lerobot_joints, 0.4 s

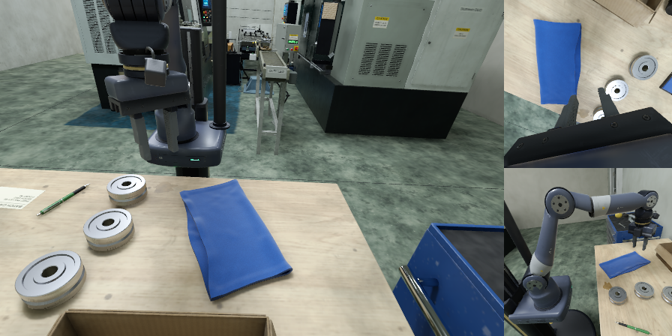R joints -12 38 54 1 86 -33, 590 117 1114, 3 3 -100, 70 -72 0, 40. Torso joints 516. Camera 991 264 1322, -86 3 -51, 0 100 6
{"j1.pos": -11.9, "j2.pos": 37.5, "j3.pos": 54.3, "j4.pos": 1.3, "j5.pos": 86.0, "j6.pos": -32.5, "grip.pos": 36, "t1.pos": 516.2}

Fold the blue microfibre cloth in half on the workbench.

{"j1.pos": -9.7, "j2.pos": 32.6, "j3.pos": 61.8, "j4.pos": 0.2, "j5.pos": 85.0, "j6.pos": -34.7, "grip.pos": 36, "t1.pos": 516.2}
